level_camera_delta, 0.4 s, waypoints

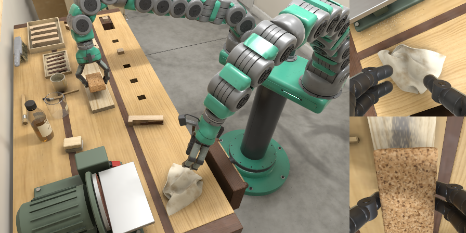R -320 725 894, 8 98 -18, 92 0 40, 57, tips 0 -37 145, 12 37 146, -12 36 147. L 45 662 474, -37 92 -16, 5 19 98, 38, tips 0 29 146, 12 -27 147, -12 -27 147. Camera 1670, 0 72 69, 100 0 0

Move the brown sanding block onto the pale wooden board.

R487533509499500500485t500518496i500490498m500483496 L493504496499503502501t500500500i500500500m500500500
